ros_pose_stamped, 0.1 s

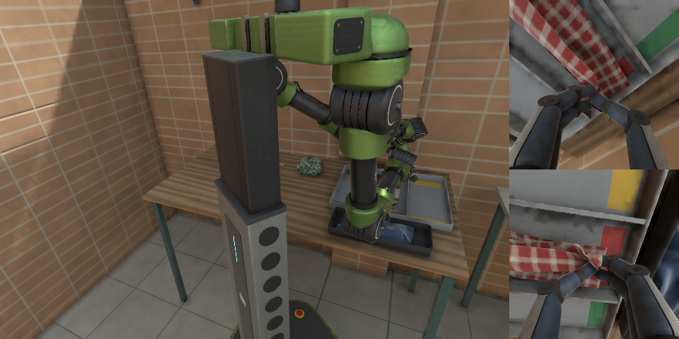R 515 3 53, 0 0 -100, -63 -77 0, 0, tips 0 -5 142, 12 6 144, -12 6 144. L 721 152 77, 0 0 -100, 19 98 0, 0, tips 0 4 141, 12 -7 144, -12 -7 144. Base. Camera -382 -661 771, 36 81 -47, 89 -45 -8
right_pose: {position: {x: 0.5146, y: 0.0026, z: 0.0525}, orientation: {x: 0.942, y: -0.336, z: -0.001, w: 0.000}}
right_gripper: {position: 0.0000}
right_thumb: {thumb_x: 0.0000, thumb_y: -0.0047, thumb_z: 0.1415}
right_index: {index_x: 0.0115, index_y: 0.0064, index_z: 0.1445}
right_middle: {middle_x: -0.0115, middle_y: 0.0058, middle_z: 0.1443}
left_pose: {position: {x: 0.7214, y: 0.1518, z: 0.0774}, orientation: {x: 0.097, y: 0.995, z: 0.000, w: 0.000}}
left_gripper: {position: 0.0000}
left_thumb: {thumb_x: 0.0000, thumb_y: 0.0036, thumb_z: 0.1410}
left_index: {index_x: 0.0115, index_y: -0.0065, index_z: 0.1438}
left_middle: {middle_x: -0.0115, middle_y: -0.0069, middle_z: 0.1439}
base: {forward: 0.0000, left: 0.0000, turn_left: 0.000}

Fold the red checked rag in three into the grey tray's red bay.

right_pose: {position: {x: 0.5156, y: 0.0017, z: 0.0501}, orientation: {x: 0.942, y: -0.336, z: 0.000, w: 0.000}}
right_gripper: {position: 0.0006}
right_thumb: {thumb_x: 0.0000, thumb_y: 0.0109, thumb_z: 0.1326}
right_index: {index_x: 0.0115, index_y: -0.0072, index_z: 0.1382}
right_middle: {middle_x: -0.0115, middle_y: -0.0062, middle_z: 0.1386}
left_pose: {position: {x: 0.7223, y: 0.1497, z: 0.0752}, orientation: {x: 0.098, y: 0.995, z: 0.000, w: 0.001}}
left_thumb: {thumb_x: 0.0000, thumb_y: -0.0107, thumb_z: 0.1330}
left_index: {index_x: 0.0115, index_y: 0.0064, index_z: 0.1377}
left_middle: {middle_x: -0.0115, middle_y: 0.0062, middle_z: 0.1378}
base: {forward: 0.0000, left: -0.0001, turn_left: 0.000}
